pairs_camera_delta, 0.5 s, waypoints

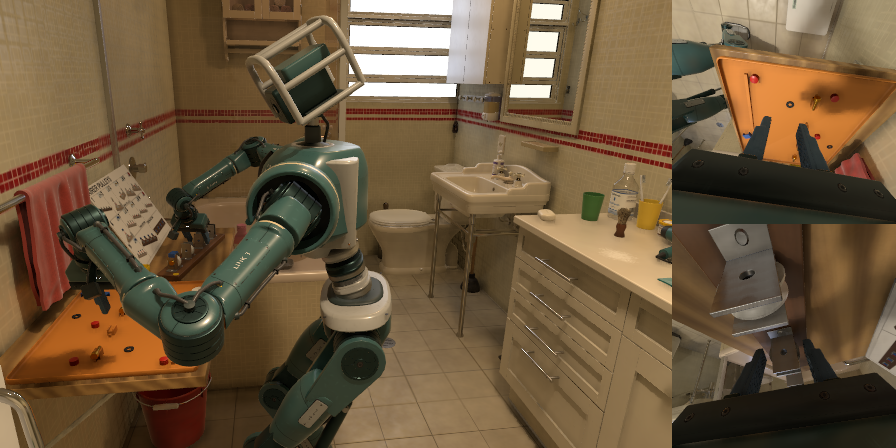R -474 53 1607, 6 61 79, -99 -5 11, 52. L -438 165 931, -3 78 63, -100 0 -4, 36. Base. Camera 590, 2 -95 -30

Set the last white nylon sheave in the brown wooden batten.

R: position x=+4 y=-46 z=-31 rotation rx=-3.9 ry=-2.7 rz=-0.7 grip=+7 | L: position x=+0 y=+0 z=+0 | base forward=+0 left=+0 turn_left=+0.0
